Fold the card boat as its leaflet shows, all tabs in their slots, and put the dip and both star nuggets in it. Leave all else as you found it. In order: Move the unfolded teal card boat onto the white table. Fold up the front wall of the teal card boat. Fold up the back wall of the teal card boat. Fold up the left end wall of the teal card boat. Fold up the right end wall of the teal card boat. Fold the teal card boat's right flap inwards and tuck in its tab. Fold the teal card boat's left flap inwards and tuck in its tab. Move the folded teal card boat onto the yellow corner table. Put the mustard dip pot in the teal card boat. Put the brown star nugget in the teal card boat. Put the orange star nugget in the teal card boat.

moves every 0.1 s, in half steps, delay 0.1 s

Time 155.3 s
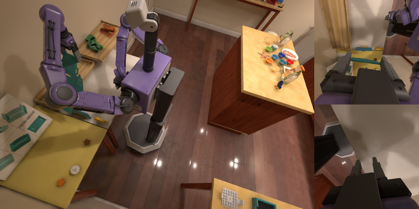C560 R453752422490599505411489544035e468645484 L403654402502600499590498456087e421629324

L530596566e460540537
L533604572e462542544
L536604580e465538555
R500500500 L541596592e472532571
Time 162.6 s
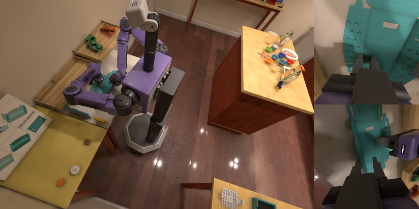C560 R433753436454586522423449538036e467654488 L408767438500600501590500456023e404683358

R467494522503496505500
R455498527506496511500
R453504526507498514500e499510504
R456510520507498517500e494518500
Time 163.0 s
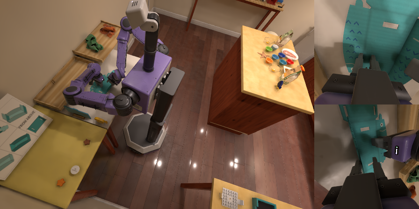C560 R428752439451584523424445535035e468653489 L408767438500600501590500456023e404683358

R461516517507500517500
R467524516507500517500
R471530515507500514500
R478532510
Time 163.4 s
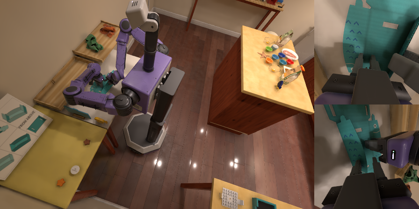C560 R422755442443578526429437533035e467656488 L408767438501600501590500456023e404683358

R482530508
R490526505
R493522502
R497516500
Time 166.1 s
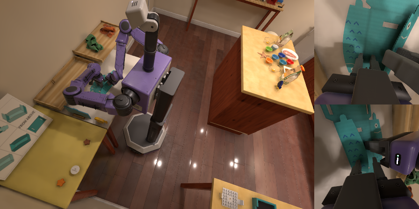C560 R422756442446581525427441534035e467657489 L408767438501600501590500456023e404683358

R532474491489500477500 L497494497497496497500
R531486498493500486500 L490478499495494493513
R526510501493500483500 L471468512495494490500
R521532500488500471500 L453466526495498490500
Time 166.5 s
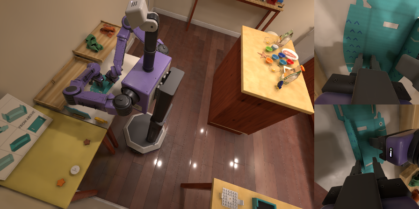C560 R426752441458589519419454538035e471652493 L408767438502600499590498457037e404682358

R518548497483500461500 L440480538495500490500e513508546
R514552496480500456500 L437498541495500490500e519522548
R511552494480500456500 L452518530497500492500
R507548492479500457500 L473530516
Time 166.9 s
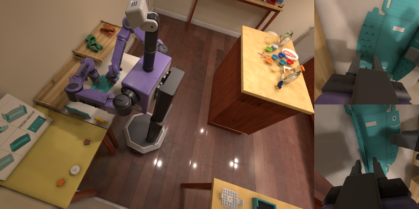C560 R430759441476596512413473540035e471656495 L399763443508600496591491458036e406683364

R505538494482500466500 L488530505
R504528495487500475500 L496524502
R503516500
R502508501497500495500
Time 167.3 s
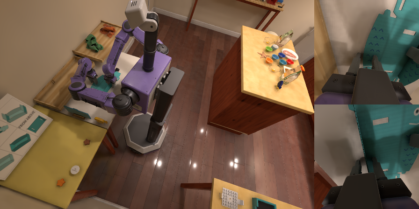C560 R430766440497600502409496542035e470663497 L395767445510599495590489459036e408686368

hold
hold
hold
R502508501e502510504 L505502497
R502510501 L510500495
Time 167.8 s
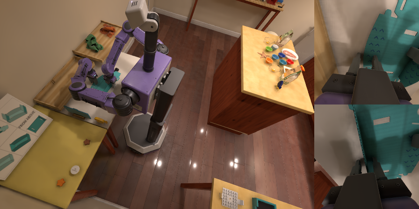C560 R430767440499600501409498542035e470664497 L395767445510599496590490459036e408686368

L514500493
L515502492
L512500495
L510500495
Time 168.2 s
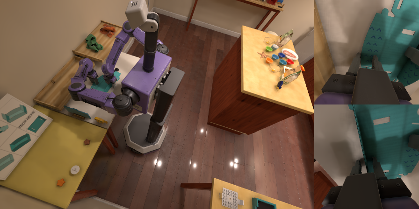C560 R430767440498600501409498542035e471665498 L397767444510599496590490459036e407686367

L508496497
L508490497
L510484498498500493500
R500510503 L510480498493500486500
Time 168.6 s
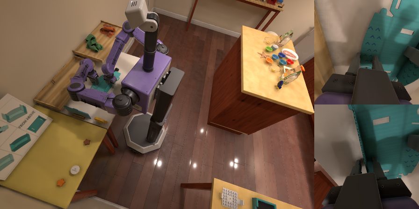C560 R431767440498600501409498542035e471665498 L398767444509600496591490459038e406685366

L514474496490502478500
L518468495487502470500
L522462496485502466500
L527458494483502461500
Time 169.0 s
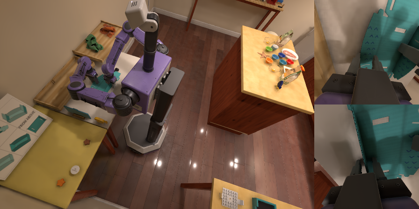C560 R431767440499600501409498542034e471665498 L399762443518598492590480460038e407684368

L529458494483502461500
L531466492486502464500
R500510503 L522478496491502474500
L513490498495500485500
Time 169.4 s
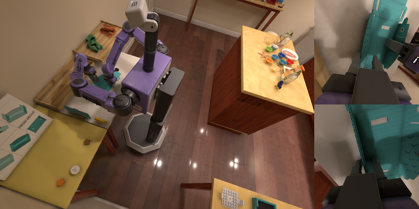C560 R431767440499600501409498542035e471665498 L403756442537591483583459462037e409683373

Le505510504
hold
hold
hold
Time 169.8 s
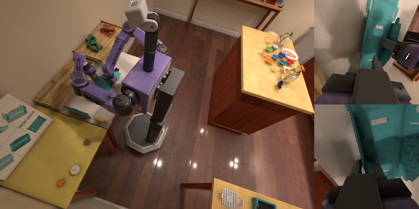C560 R431767440499600501409498542035e471665498 L405754441543588481580453463037e410684375

hold
L519500487495498490500
L538500478492496482500
L547504474490496478500
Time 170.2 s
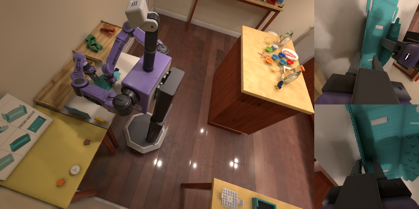C560 R431767440498600501409498542035e471665498 L406754441544588481580452464037e410685374

L547508477492498479500
L541514480492500482500
L536518484492500482500
L530524487493500483500
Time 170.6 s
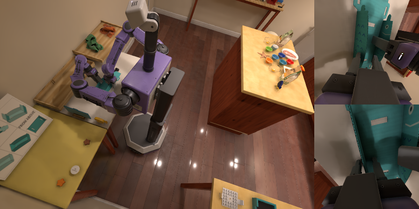C560 R431767440498600501409498542035e471665498 L413755437554581478575442468036e409686372

L525528490493500486500
L518532492495500490500
L514530493
L508528497e505522497
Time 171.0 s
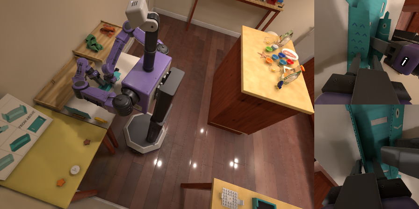C560 R431767440498600501409498542035e471665498 L418759435560576475570435470036e410689373

L504524498
L502516501
hold
hold
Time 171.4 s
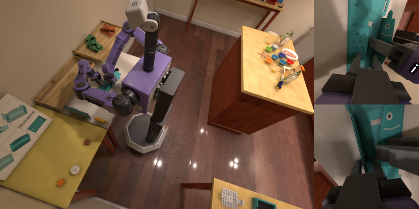C560 R431767440498600501409498542035e471665498 L419762434561575474569434470035e411692373

hold
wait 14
L499498502503500503500
L495488503505500507500
L486476507508500515500
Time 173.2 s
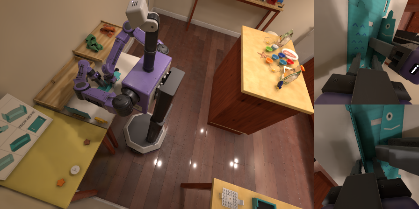C560 R431767440498600501409498542035e471665498 L419762434560576474570435470036e411692373

L478466510510500522500
L474464512512500529500
L470464513513500533500
L467462516517500539500e482460466
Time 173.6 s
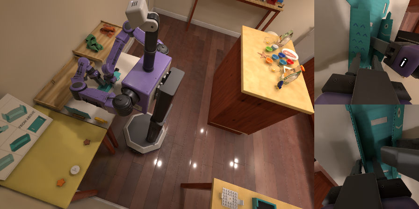C560 R431767440498600501409498542035e471665498 L416757435551583479576445467036e408686369

L466460515518500540500
L470468501515500534500
L476478479513500527500
L478486449512500526500
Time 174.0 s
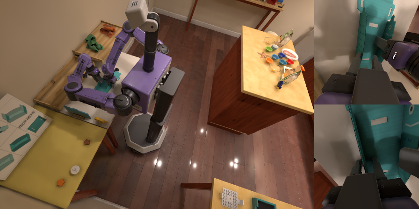C560 R431767440498600501409498542035e471665498 L411751437532594487586466463036e405680363

L479490421512500529500e482474393
Re498508499 L481498398512500529500e489484373
L480510384510500528464e498496363
L481524377509500524500e508504363
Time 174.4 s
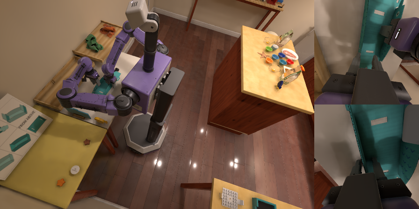C560 R431767440498600501409498542035e471665498 L408749426516599494591483461036e402675347

L480536374507500519500e520512366
L478550380505500512500e527518375
L474558390502500507500e530520396
L473566404e530526417
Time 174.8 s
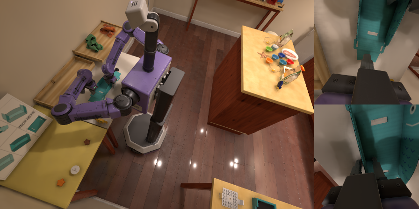C560 R431767440498600501409498542035e471665498 L404754406503600499592497461000e404677324

L476566418
L484554443
L491538468
L496526486
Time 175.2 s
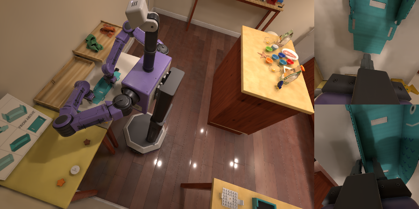C560 R431767440498600501409498542035e471665498 L400764391502600500592498461000e409681312

L498520496
hold
hold
hold
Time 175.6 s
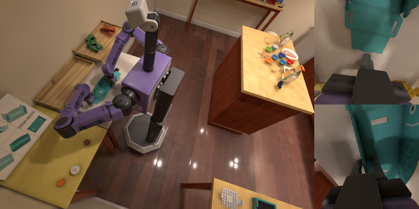C560 R431767440498600501409498542035e471665498 L400768390502600499592498461000e409682311

L499504502500500500500
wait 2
L499502504
L499502507
L502502510
L504500511
L504500511
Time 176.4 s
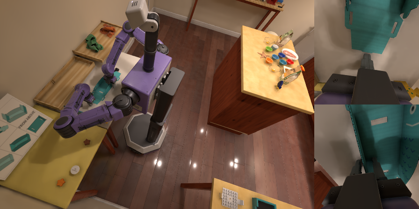C560 R431767440498600501409498542035e471665498 L400768390502600499592498460000e409682312

L501500511
L501500511
L501500511
hold
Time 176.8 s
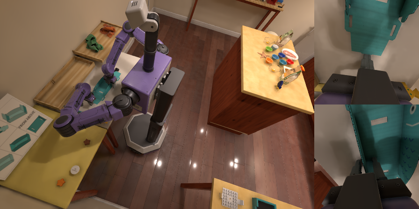C560 R431767440498600501409498542035e471665498 L401768391502600499592498461000e408682313

L502498510
L502496507
L500492506
L500488506
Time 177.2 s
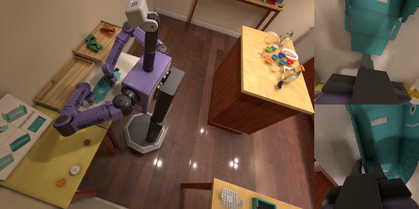C560 R431767440498600501409498542035e471665498 L401768392502600499592498461000e408682314

L501484508
L501480508
L502476510
L504472511
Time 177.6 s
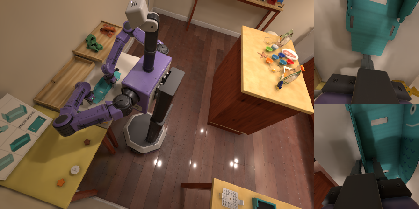C560 R431767440498600501409498542035e471665498 L400765392502600499592498461000e408680314

L507466514
L510458516e500490497
L510452522
L513450530
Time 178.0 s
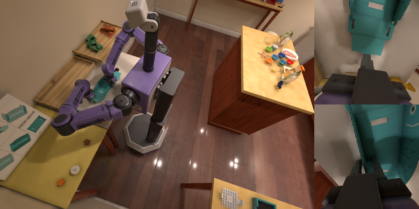C560 R431767440498600501409498542035e471665498 L401760393502600499592498461000e408678313

L514448542
L517454547
L519462551501500498500
L520482553508500497500
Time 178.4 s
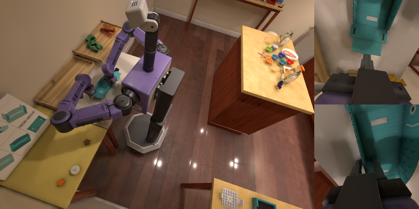C560 R431767440498600501409498542035e471665498 L404752399502600499592498460000e406675317

L521502555514500493500e493514523
L520528553521500492500
L519546548521500492500
L514554539517500493500
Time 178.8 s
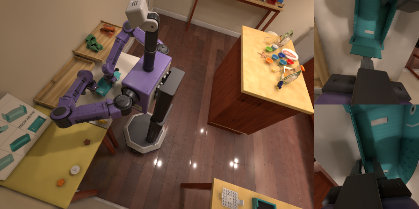C560 R431767440498600501409498542035e471665498 L408750408504600505592498460000e405676322

L513556530
L509562524
L502526515
L502508507
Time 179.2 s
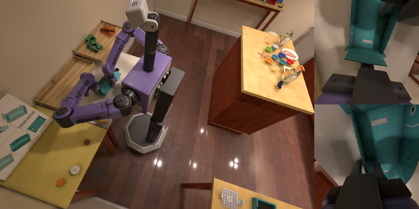C560 R431767440499600501409498542034e471665498 L410759413507599512592498460000e404681325

hold
hold
hold
hold
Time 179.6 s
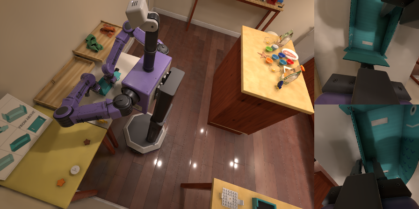C560 R431767440499600501409498542035e471665498 L410760414507599512592498460000e404681325

hold
L497494495499500502500
R499508502 L493486486496500502500
R500492500 L490456484489500504500e498476499
R500474500 L491426486483500507500e495458509
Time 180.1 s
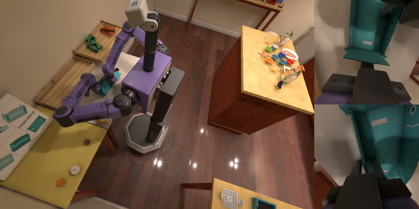C560 R431767440499600501409498542035e471665498 L410759413507599512592499460000e404681325

R503458503e509486505 L494404498481500507500e493444523
R505444507e518466513 L504400511482500508500e492438536
R508426515e528454519 L515420537488500505500e490450557
R507412525e539446526 L527450563e491466577
